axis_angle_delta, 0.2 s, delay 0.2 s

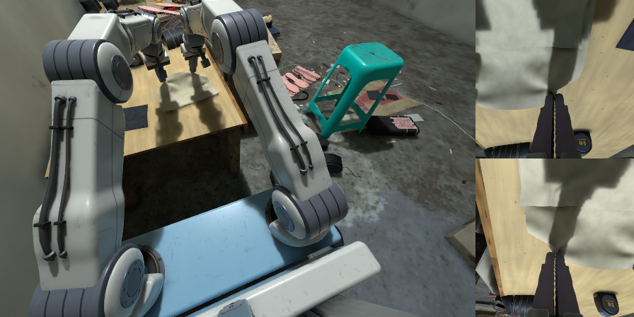R 969 -92 477, 49 10 -87, -19 98 1, 2. L 946 40 477, 46 9 -88, -19 98 0, 2. Camera 225 -24 899, 50 -18 -84, -34 -94 0

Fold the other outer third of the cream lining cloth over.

right position: -6.4 -1.2 0.1; rotation: -0.04 1.00 -0.02 0.2; gripper: 0.0
left position: -6.1 -0.7 0.0; rotation: 0.11 0.96 0.28 0.2; gripper: 0.0
